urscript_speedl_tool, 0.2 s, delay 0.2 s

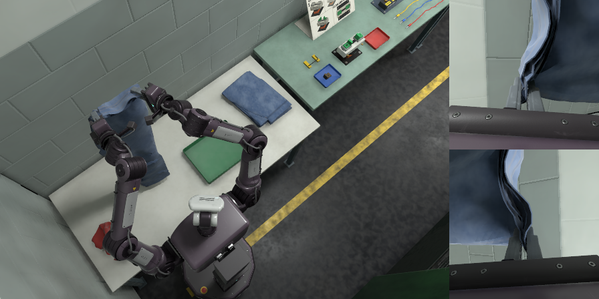R -307 1177 678, -81 29 50, -20 -95 23, 7. L -437 1179 578, -53 32 78, 20 95 -25, 7. Base. Camera 2206, 1 93 36, 100 -1 0

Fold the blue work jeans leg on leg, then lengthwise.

speedl(in_tool([0.000, 0.000, 0.000, 0.00, 0.00, 0.00]), a=5) # right
rq_move(243) # right
speedl(in_tool([0.000, 0.000, 0.000, 0.00, 0.00, 0.00]), a=5) # left
rq_move(243) # left
set_base([0.000, 0.000, 0.00])
